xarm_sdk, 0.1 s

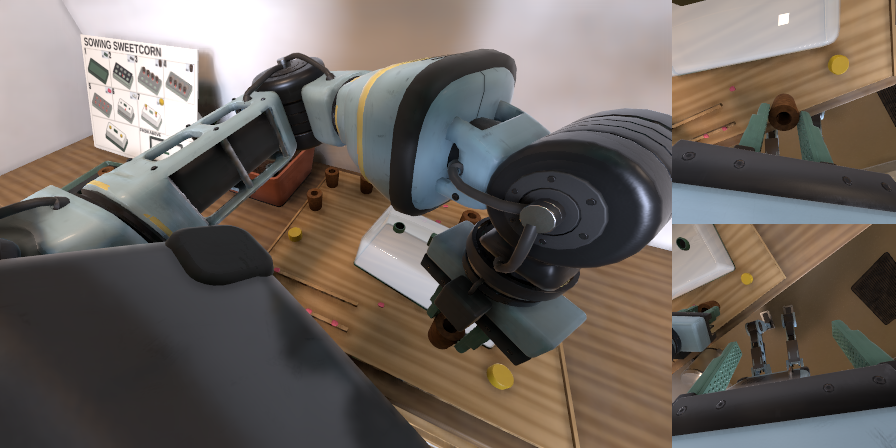R 339 -137 271, 0 0 -100, 0 -100 0, 110. L 367 38 113, 0 0 -100, -26 -97 0, 35. Base. Head 46 48. Camera 195 57 407, 47 48 -74, 72 -70 0
right.set_servo_cartesian([339.1, -136.7, 270.9, 180.0, 0.0, 0.0])
right.set_gripper_position(850)
left.set_servo_cartesian([366.9, 37.5, 113.0, -180.0, -0.1, -15.2])
left.set_gripper_position(269)
base.move(0.0, 0.0, 0.0)
head.move(45.8, 47.6)

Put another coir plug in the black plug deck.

right.set_servo_cartesian([339.0, -136.6, 271.0, 180.0, 0.0, 0.0])
left.set_servo_cartesian([367.0, 59.3, 143.9, -180.0, -0.1, -10.9])
left.set_gripper_position(235)
